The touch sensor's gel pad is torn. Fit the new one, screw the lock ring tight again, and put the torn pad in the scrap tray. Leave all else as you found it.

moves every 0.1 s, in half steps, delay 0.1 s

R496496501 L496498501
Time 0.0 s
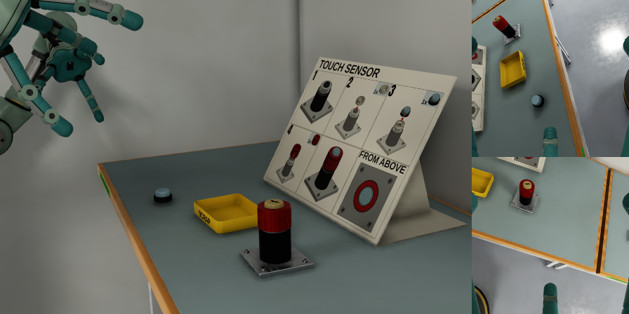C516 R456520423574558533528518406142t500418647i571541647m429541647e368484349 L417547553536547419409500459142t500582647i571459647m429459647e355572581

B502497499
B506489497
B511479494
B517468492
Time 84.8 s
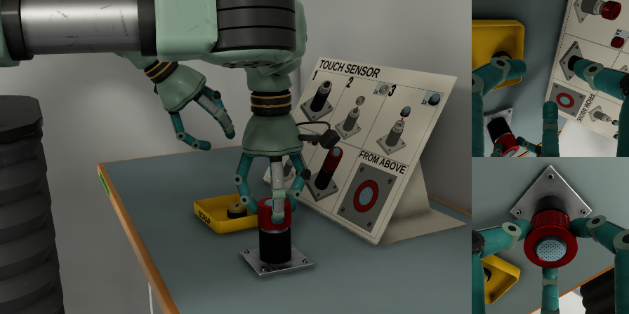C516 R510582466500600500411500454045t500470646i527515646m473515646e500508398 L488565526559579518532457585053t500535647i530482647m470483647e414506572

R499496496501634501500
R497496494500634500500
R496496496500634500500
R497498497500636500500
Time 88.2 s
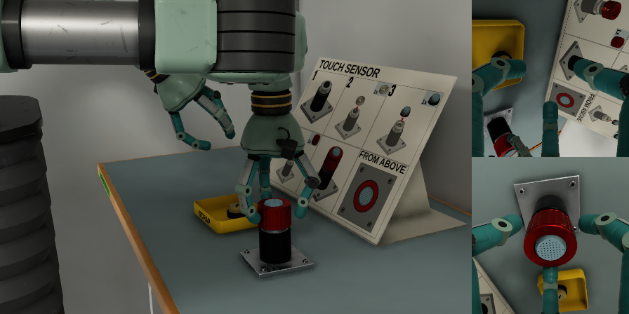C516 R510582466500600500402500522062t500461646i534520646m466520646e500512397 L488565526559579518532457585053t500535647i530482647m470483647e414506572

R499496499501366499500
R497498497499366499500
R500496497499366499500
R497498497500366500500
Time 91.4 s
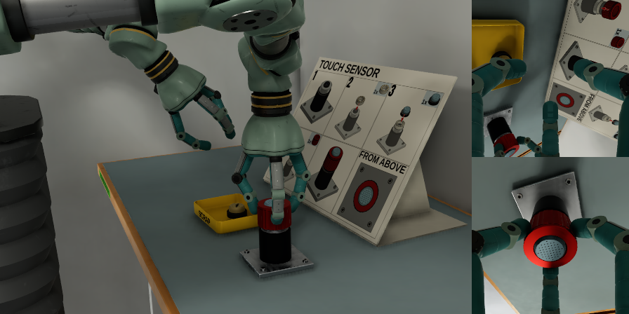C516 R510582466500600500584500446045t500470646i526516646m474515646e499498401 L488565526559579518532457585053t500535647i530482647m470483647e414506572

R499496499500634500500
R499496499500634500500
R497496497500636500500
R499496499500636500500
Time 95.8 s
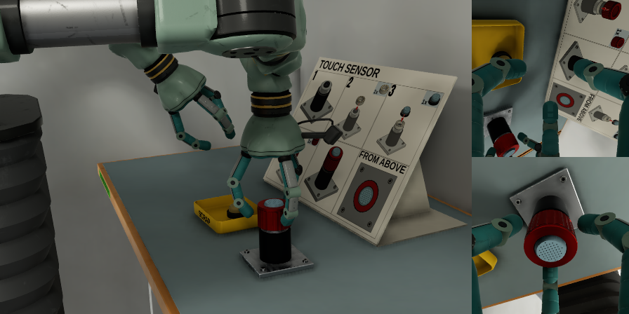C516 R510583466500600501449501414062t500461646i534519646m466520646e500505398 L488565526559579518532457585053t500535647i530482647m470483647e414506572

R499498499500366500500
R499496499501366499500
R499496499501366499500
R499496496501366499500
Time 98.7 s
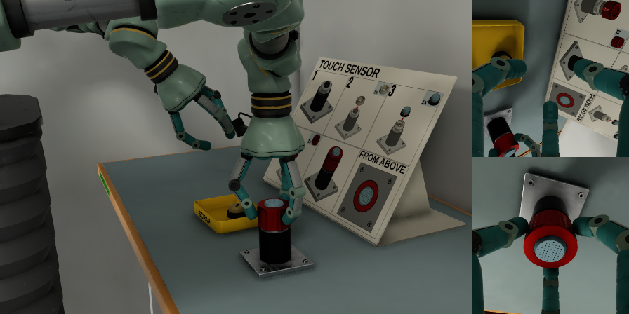C516 R510583466500600500600500502048t500468647i528516646m473517646e499497401 L488565526559579518532457585053t500535647i530482647m470483647e414506572

R497496497500622500500
R497496497500630500500m527482485e502522493
R497496497500634500500
R497496497500636500500
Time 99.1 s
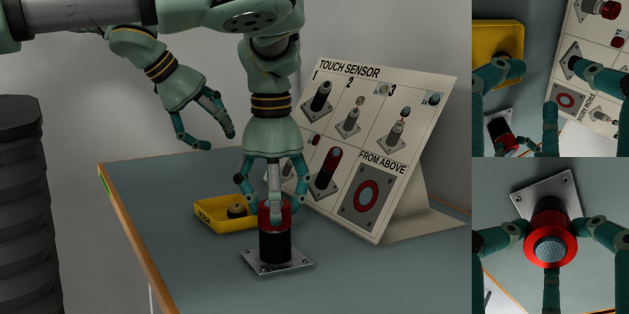C516 R510583466500600500579500438045t500470646i527515646m474517646e499499401 L488565526559579518532457585053t500535647i530482647m470483647e414506572

R497496497500636500500
R497496497500636500500
R497496497500634500500
R497496497500634500500
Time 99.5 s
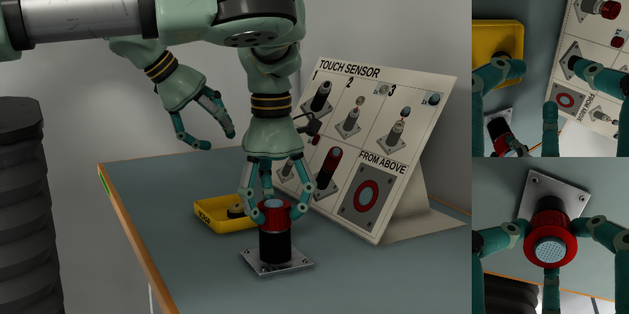C516 R510583466500600500507500400045t500469646i527515646m475517646e499502400 L488565526559579518532457585053t500535647i530482647m470483647e414506572

R497496497501634499500
R497496497501636499500
R497496497500636500500
R497496497501636501500i472487486m526481485
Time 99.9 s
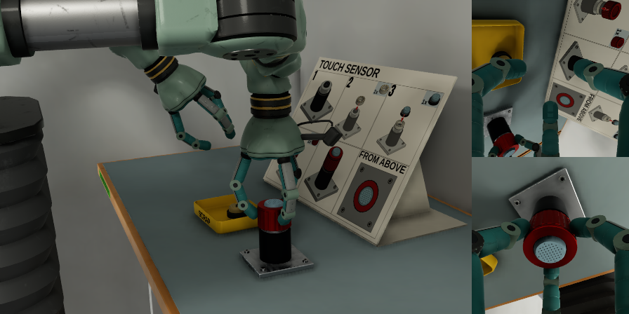C516 R510583466500600500431500428045t500469646i527514646m474516646e500506398 L488565526559579518532457585053t500535647i530482647m470483647e414506572

R497496497501634501500
R497496497500634500500
R497496497500634500500
R499496499500636500500
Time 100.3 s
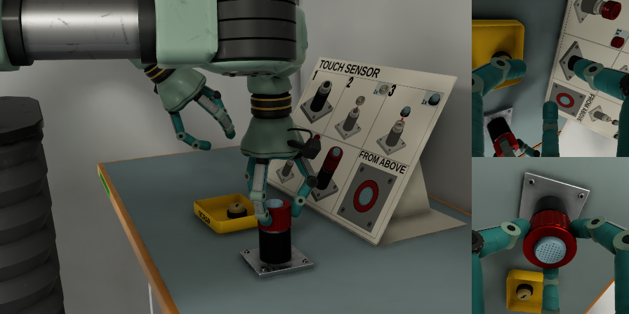C516 R510583466500600501400500503045t500469646i526515646m473516646e500510397 L488565526559579518532457585053t500535647i530482647m470483647e414506572

R499496499500636500500
R499496499500636500500e496538501
R499496496500634500500
R499496496501634501500
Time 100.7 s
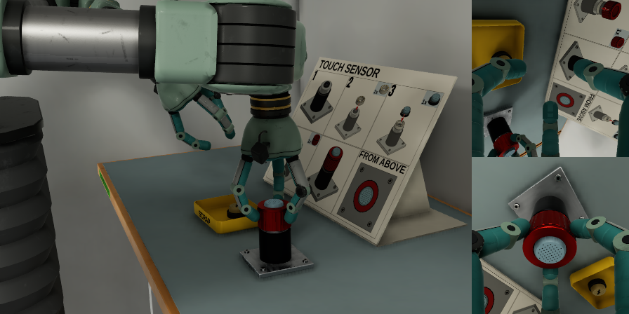C516 R510583466500600500435500576045t500469646i526515646m473515646e499515397 L488565526559579518532457585053t500535647i530482647m470483647e414506572

R499496496500634500500
R499496496500628500500
R499496496500590500500
hold
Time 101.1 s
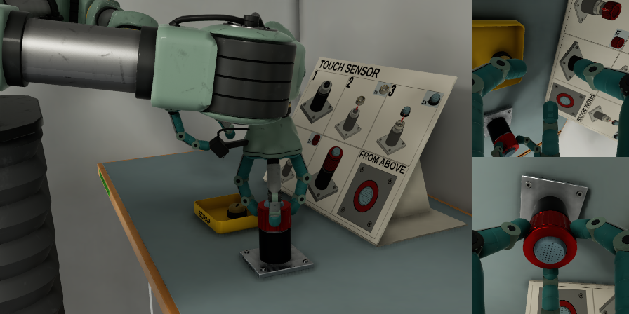C516 R510583466500600500512500599045t500470646i525516646m473516646e498522396 L488565526559579518532457585053t500535647i530482647m470483647e414506572

R499496496i474485486m528482484
R499496496500502500500
hold
hold
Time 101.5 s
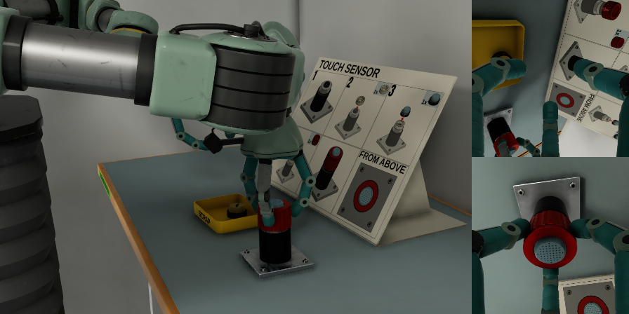C516 R510583466500600500531500595045t500470646i526515646m474516646e498523396 L488565526559579518532457585053t500535647i530482647m470483647e414506572

R499496496500488500500t500517494i479488491m522486490
R499496496500474500500t500506499i493496498m508495498
R499496496500456500500t500499500i501500500m499500500
R499498496500440500500t500498500i502501500m498501500
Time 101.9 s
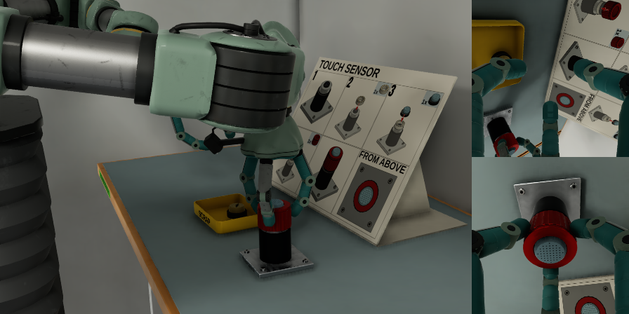C516 R510583466500600500526500597046t500469646i526516646m473516646e498523396 L488565526559579518532457585053t500535647i530482647m470483647e414506572

R497498497500414500500t500497500i502501500m498501500
R497498497500390500500t500496500i503501500m497502500
R499496499500374500500t500494500i506502500m495503500
R499498499500368500500
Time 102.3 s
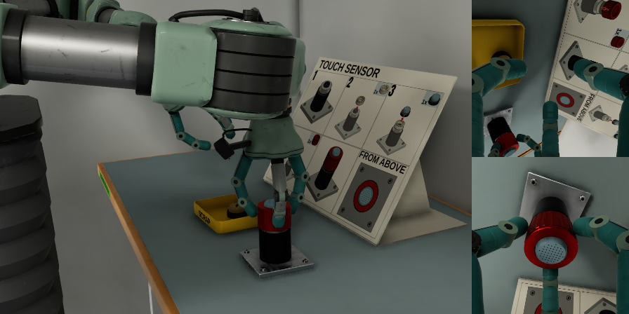C516 R510583466500600500478500598052t500466646i529517646m470517647e499519396 L488565526559579518532457585053t500535647i530482647m470483647e414506572

R499496499501366499500
R497498497500366500500
R497496497500366500500
R497498497500366500500
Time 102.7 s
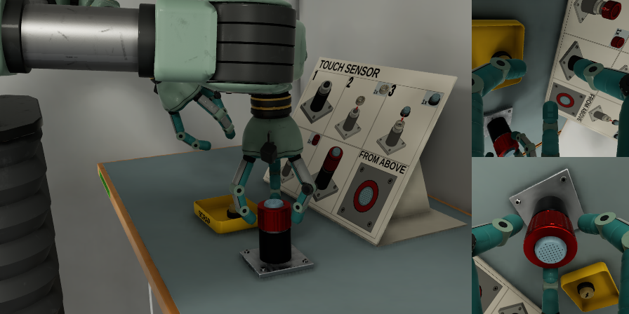C516 R510583466500600500414500550062t500461646i534519646m466520647e499514397 L488565526559579518532457585053t500535647i530482647m470483647e414506572

R497498497500366500500
R499498499500366500500
R499496499501366499500
R499496499501368499500
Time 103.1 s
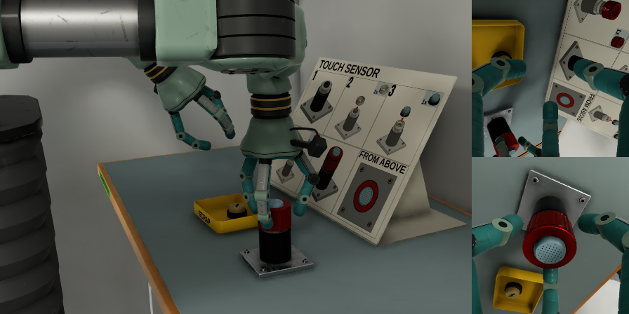C516 R510583466500600500405500470062t500461646i534519646m466520647e500509398 L488565526559579518532457585053t500535647i530482647m470483647e414506572

R497496497500368500500
R497496497500366500500
R499496499500366500500
R497498497500366500500
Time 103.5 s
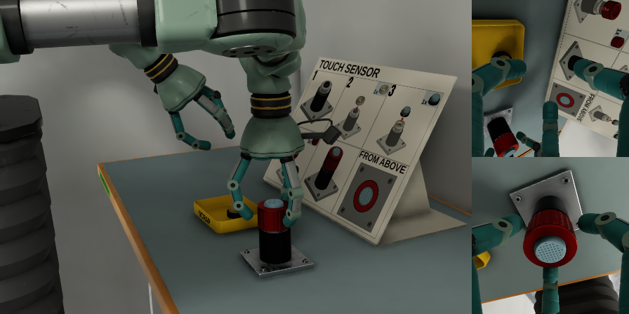C516 R510583466500600500457500410062t500461646i534519646m466520647e499504399 L488565526559579518532457585053t500535647i530482647m470483647e414506572

R497498497500366500500
R499498496501366499500
R500498497501366499500
R500496497500368500500
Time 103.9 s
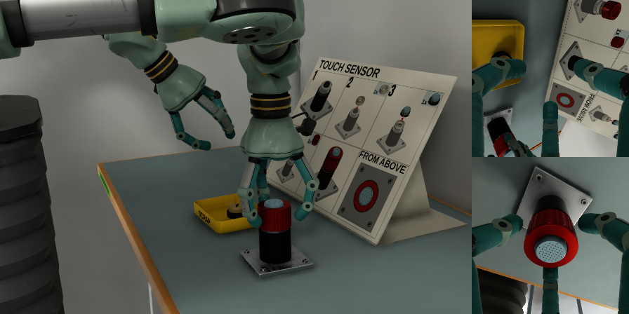C516 R510583466500600500538500407062t500461646i534519646m466520647e499501400 L488565526559579518532457585053t500535647i530482647m470483647e414506572

R499498499500368500500
R499496499500366500500
R497498497500366500500
R497498497500374500500
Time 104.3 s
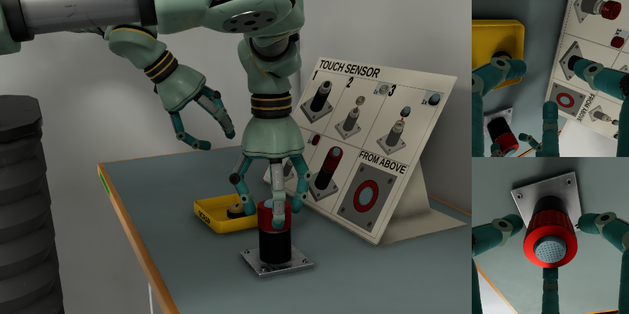C516 R510583466500600500594500465062t500461646i534519646m466520647e499498401 L488565526559579518532457585053t500535647i530482647m470483647e414506572

R497498497500412500500
hold
hold
hold
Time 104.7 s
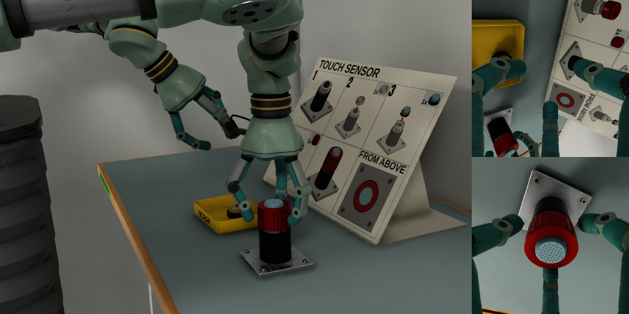C516 R510583466500600500597500523062t500461646i534519646m466520647e499496402 L488565526559579518532457585053t500535647i530482647m470483647e414506572

hold
R500498497500510500500t500508500i493496500m507496500
R499498496500520500500t500511500i490495500m510494500
R497498497500524500500t500511500i490495500m510494500
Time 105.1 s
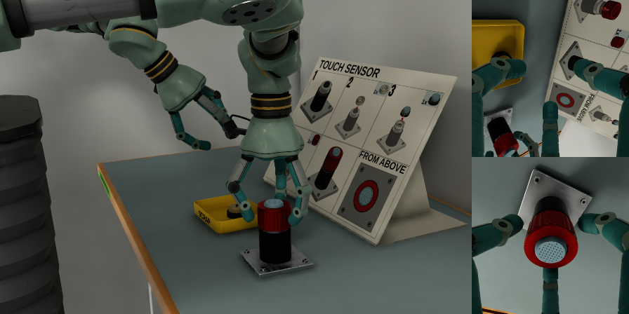C516 R510583466500600500598500522060t500462646i533519646m467519647e499496402 L488565526559579518532457585053t500535647i530482647m470483647e414506572

R497496497501526499500t500502499i496498499m504497499
R499498499501530499500t500510496i485492494m514492494
R499498499500542500500t500519492i475486487m524485487
R499498499500572500500t500523490i471484484m528484484
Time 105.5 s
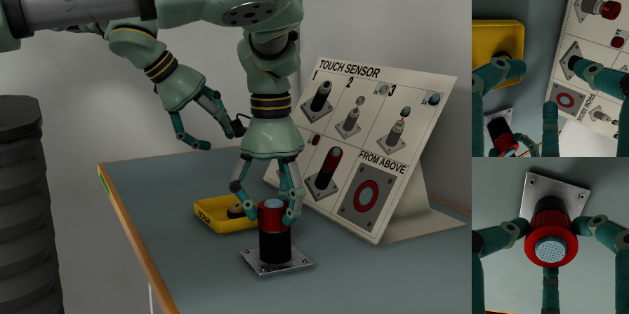C516 R510583466500600500600500506047t500469646i528516646m473516647e499497401 L488565526559579518532457585053t500535647i530482647m470483647e414506572

R499496499500602500500i472485485m527484485
R497496497500620500500
R497496497500624500500t500521491
R497496497500626500500
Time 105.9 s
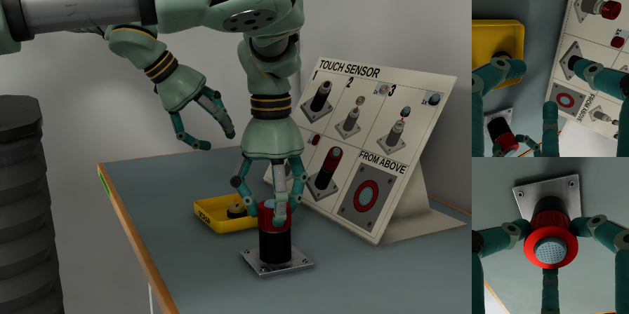C516 R510583466500600500589500454045t500470646i527515646m474515646e499498401 L488565526559579518532457585053t500535647i530482647m470483647e414506572

R499496496500626500500
R499496496500626500500
R499496496500626500500
R499496496500626500500e502526493
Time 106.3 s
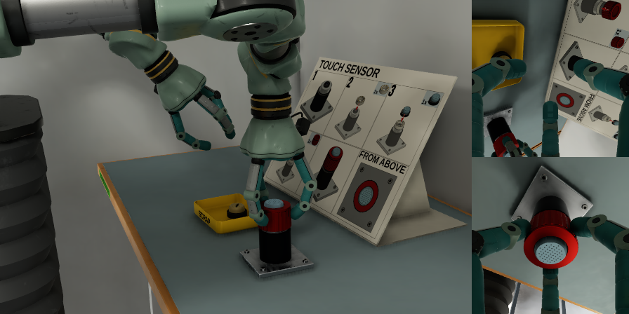C516 R510584466500600500531500405045t500470646i527515646m474515646e499501400 L488565526559579518532457585053t500535647i530482647m470483647e414506572

R499496496500626500500
R499496496500626500500
R499496496500626500500
R497496497500626500500
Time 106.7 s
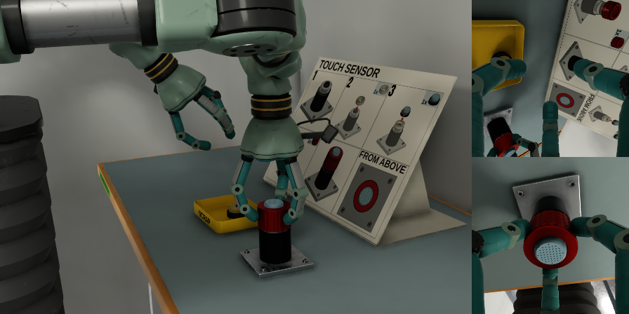C516 R510584466500600500455500411045t500470646i527514646m474515646e500505399 L488565526559579518532457585053t500535647i530482647m470483647e414506572

R497496497500626500500
R497496497500626500500
R497496497500626500500
R497496497500626500500
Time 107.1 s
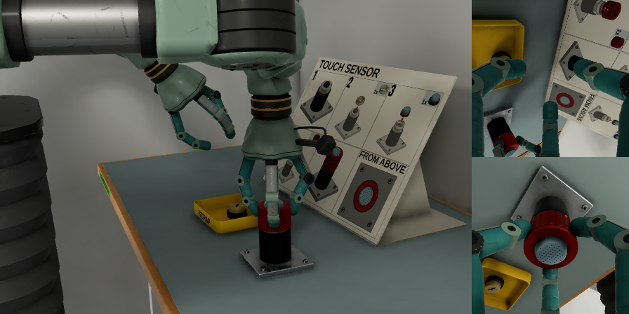C516 R510584466500600500405500468045t500470646i527515645m474515646e500509398 L488565526559579518532457585053t500535647i530482647m470483647e414506572

R496496496500618500500
R496496496500582500500
R497496497500542500500
hold
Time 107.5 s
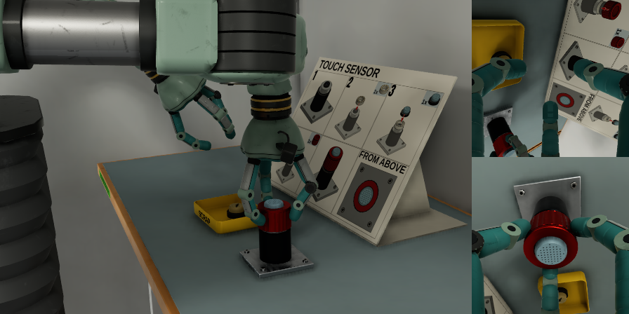C516 R510584466500600500407500537045t500470646i527515645m474515646e500512397 L488565526559579518532457585053t500535647i530482647m470483647e414506572

hold
hold
R497496497501524501500
R497496497501548501500
